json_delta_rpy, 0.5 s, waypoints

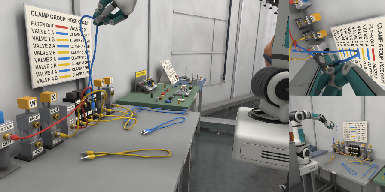R 619 174 480, 81 11 -57, 30 -92 26, 14, tips 0 -10 147, -20 7 93, 16 21 147, -5 8 146, 12 4 124. Base. Camera 159 806 393, 40 -89 -22, -91 -41 1

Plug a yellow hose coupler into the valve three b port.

{"arm": {"position": {"x": -0.3, "y": -0.1, "z": 0.5}, "grip": 0.00, "thumb": {"thumb_x": 0.0, "thumb_y": 5.1, "thumb_z": -2.9}, "index": {"index_x": 0.0, "index_y": -0.1, "index_z": 0.9}, "middle": {"middle_x": -0.4, "middle_y": -0.3, "middle_z": -0.1}, "ring": {"ring_x": 3.0, "ring_y": -3.6, "ring_z": -2.6}, "little": {"little_x": 0.2, "little_y": -0.1, "little_z": -0.3}}, "base": {"forward": 0.1, "left": -0.1, "turn_left": 0.0}}
